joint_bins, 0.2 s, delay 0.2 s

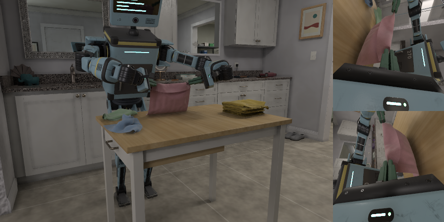R joints 103 24 -91 55 -20 85 -34, 541 -53 944, -48 84 -24, 45 0 -89, 2. L joints 98 34 -78 51 -29 100 -35, 542 176 944, -47 -85 -24, -45 0 89, 3. Torso joints 406. Base. Camera 1614 -535 1017, -87 45 -18, 46 89 -1

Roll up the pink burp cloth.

128 130 124 130 143 133 147 0 129 128 122 129 144 131 150 12 128 128 128 128
